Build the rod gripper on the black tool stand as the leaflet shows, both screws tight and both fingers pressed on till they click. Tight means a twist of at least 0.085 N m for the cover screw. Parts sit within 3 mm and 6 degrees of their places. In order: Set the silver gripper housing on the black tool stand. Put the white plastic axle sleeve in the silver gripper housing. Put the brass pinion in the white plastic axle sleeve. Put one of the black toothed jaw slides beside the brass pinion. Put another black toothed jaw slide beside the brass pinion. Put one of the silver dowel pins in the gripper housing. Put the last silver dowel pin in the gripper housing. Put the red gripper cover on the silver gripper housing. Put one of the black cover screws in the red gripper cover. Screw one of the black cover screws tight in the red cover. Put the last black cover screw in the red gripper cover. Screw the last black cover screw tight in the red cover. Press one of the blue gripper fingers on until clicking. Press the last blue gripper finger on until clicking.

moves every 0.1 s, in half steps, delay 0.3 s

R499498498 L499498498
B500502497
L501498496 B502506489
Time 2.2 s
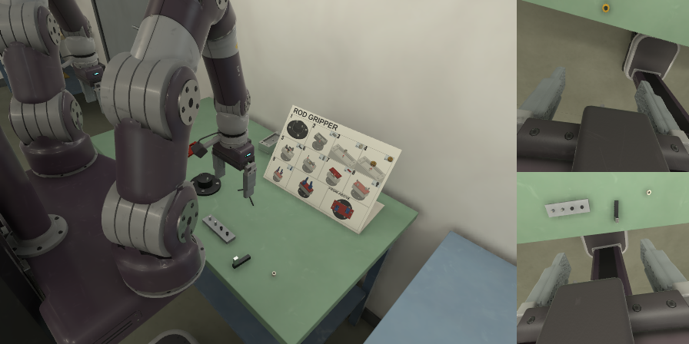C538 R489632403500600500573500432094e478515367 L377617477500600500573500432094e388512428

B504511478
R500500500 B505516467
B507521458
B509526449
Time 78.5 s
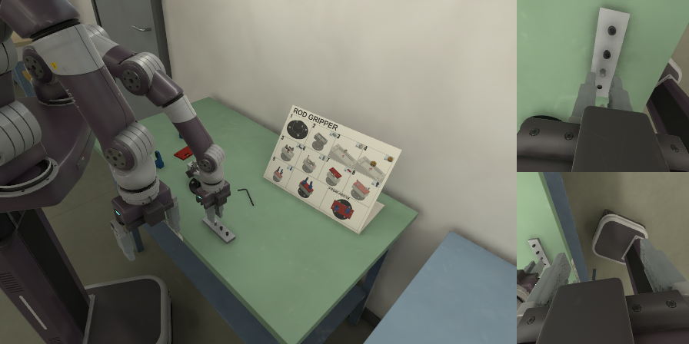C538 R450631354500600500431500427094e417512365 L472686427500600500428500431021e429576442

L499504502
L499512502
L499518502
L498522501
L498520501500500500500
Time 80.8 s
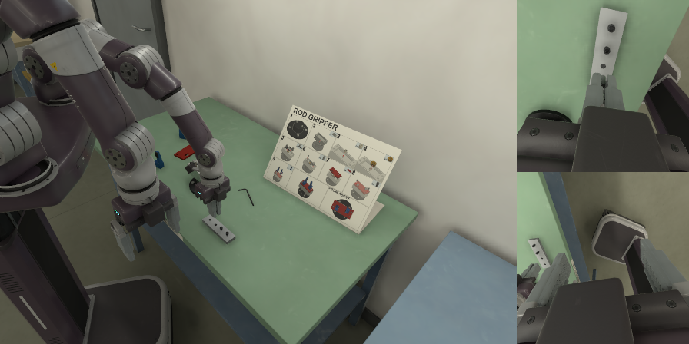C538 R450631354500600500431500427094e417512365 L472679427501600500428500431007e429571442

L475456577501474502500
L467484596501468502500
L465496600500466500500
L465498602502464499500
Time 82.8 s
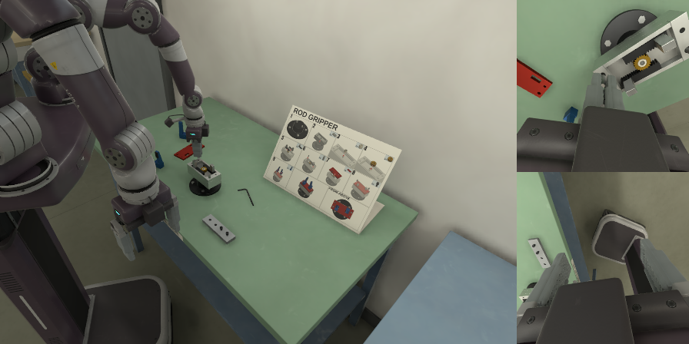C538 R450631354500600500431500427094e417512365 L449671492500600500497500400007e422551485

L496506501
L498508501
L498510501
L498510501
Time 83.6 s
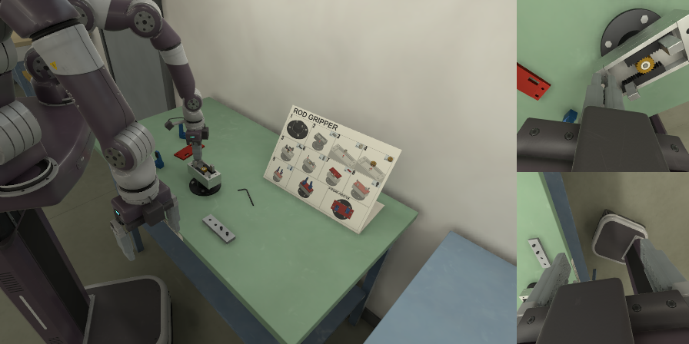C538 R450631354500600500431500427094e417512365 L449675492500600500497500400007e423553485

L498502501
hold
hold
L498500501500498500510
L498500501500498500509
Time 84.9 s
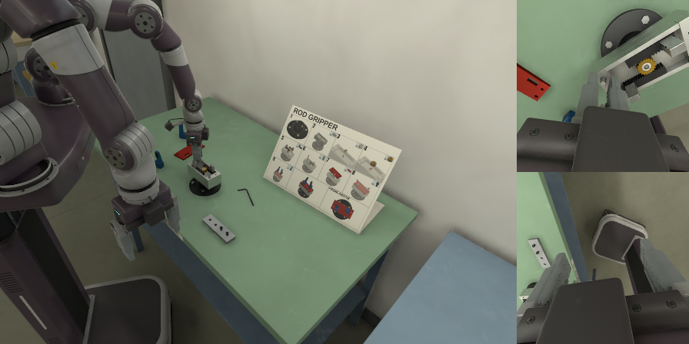C538 R450631354500600500431500427094e417512365 L449674493500600500498500400016e423554485

L467522579500450500500
L466530582501448502500
L466530582501446502500
L466528582502448499500
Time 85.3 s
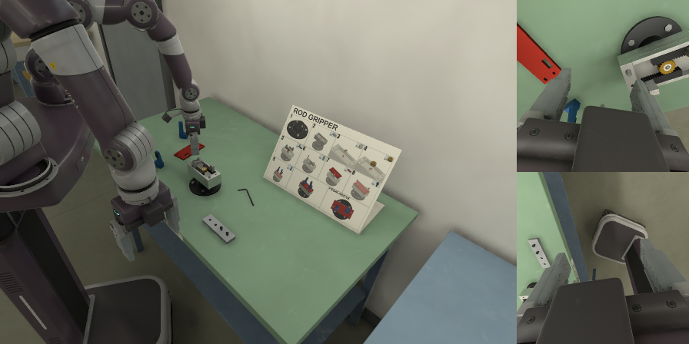C538 R450631354500600500431500427094e417512365 L445670503500600500523500403080e419549491

L465530580502448499500
L465530580502448499500
L470538572502452499500
L477550554502464499500
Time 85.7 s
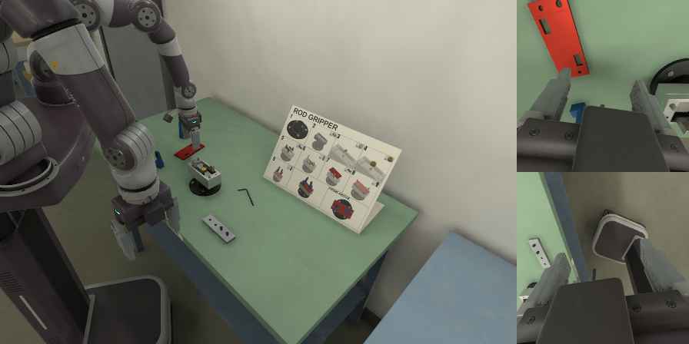C538 R450631354500600500431500427094e417512365 L437677521500600499559499419080e415555504

L486552533502478501500
L493540514
L499522502502498499500
hold
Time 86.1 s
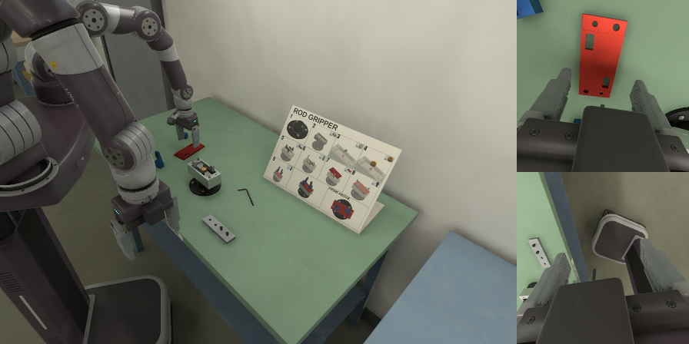C538 R450630354500600500431500427094e417512365 L431687535500600499581500442080e411565515

hold
L498498499
hold
hold
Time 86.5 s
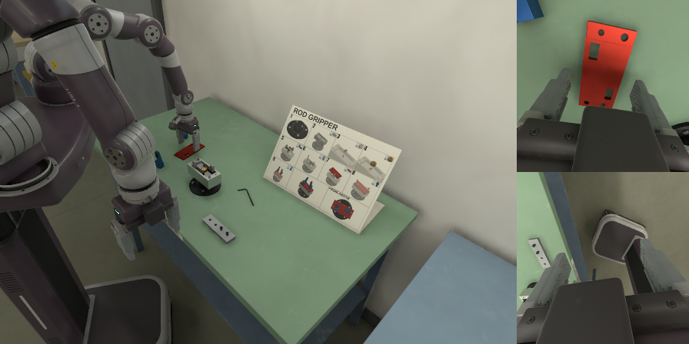C538 R450631354500600500431500427094e417512365 L431691536500600500583500444080e411570517

hold
L499500498
hold
L499498498
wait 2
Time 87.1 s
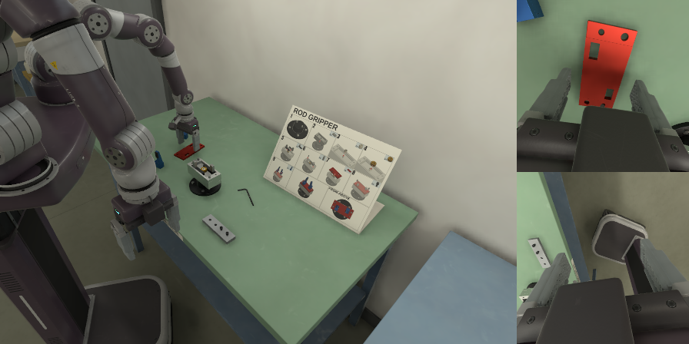C538 R450631354500600500431500427094e417512365 L431691536500600500582500443080e411570517

L498504501
L498512501
L498518501
L498520501
L498516501
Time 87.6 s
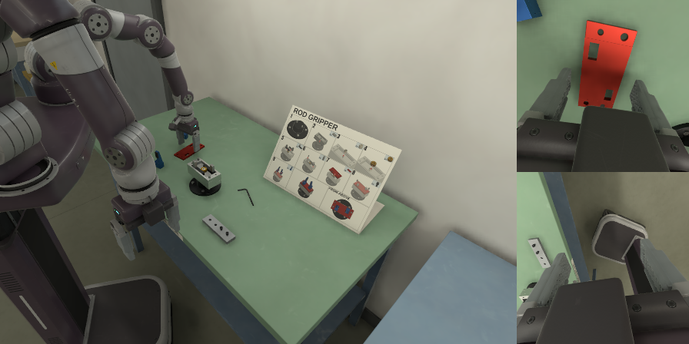C538 R450631354500600500431500427094e417512365 L431692536500600500582500443080e411571517

L498512499
L498506499
hold
hold
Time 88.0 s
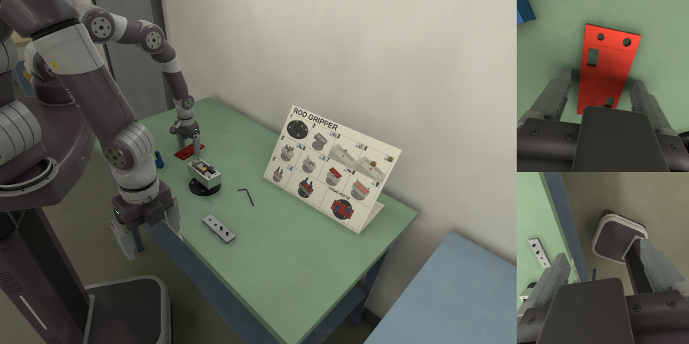C538 R450631354500600500431500427094e417512365 L431696536500600500582500443080e411575517

L499498498499500498460
L499498498499500498460
L498498501500500500460
L498498501500500500460
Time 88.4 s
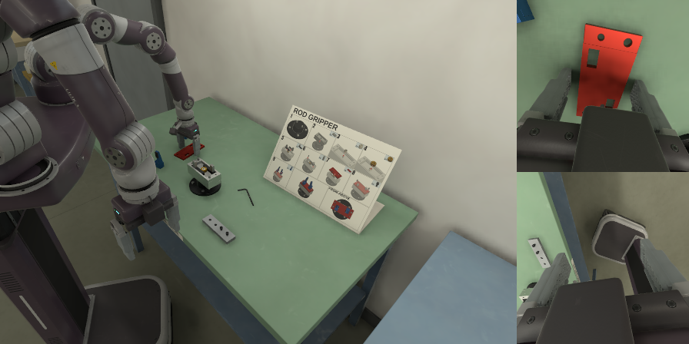C538 R450631354500600500431500427094e417512365 L431697536500600500582500443080e411576517

L498498501500500500490
L498498499500500500490
L499498498500500500490
hold
hold
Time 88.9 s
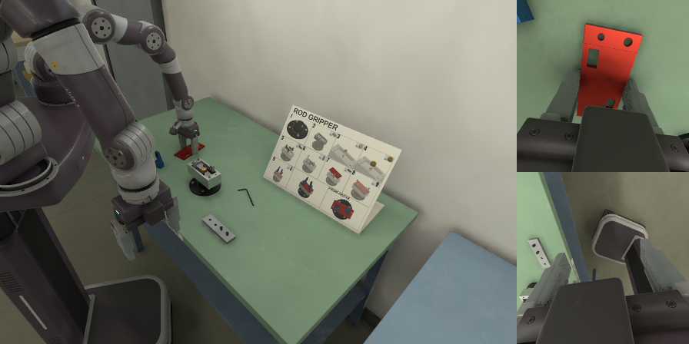C538 R450631354500600500431500427094e417512365 L431697536500600500583500444057e411576517

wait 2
L498486501
L498472501
L498448499
L499428496
L502410493500496500500
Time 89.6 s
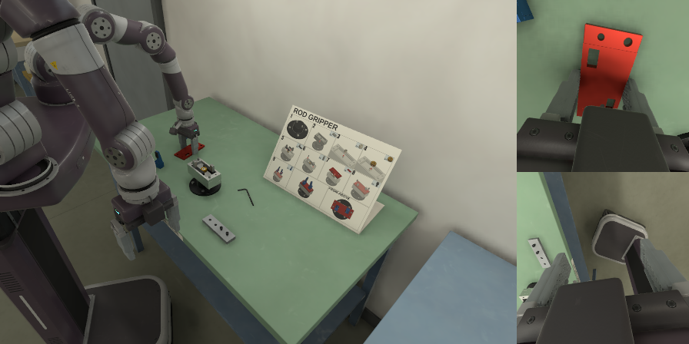C538 R450631354500600500431500427094e417512365 L431696536500600500583500444057e411575517

L506408484500488500500
L517426454499470502500
L530450426499450502500
L535466412498440501500
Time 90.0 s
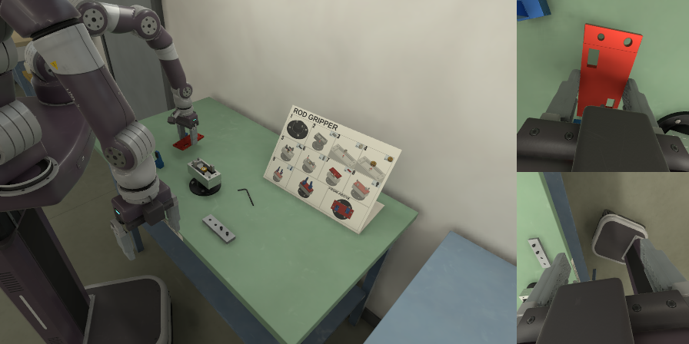C538 R450631354500600500431500427094e417512365 L432682536501600500583499444057e410562515

L535474408498438499500
L535476408498436499500
L537474407500436500500
L537474407500436500500
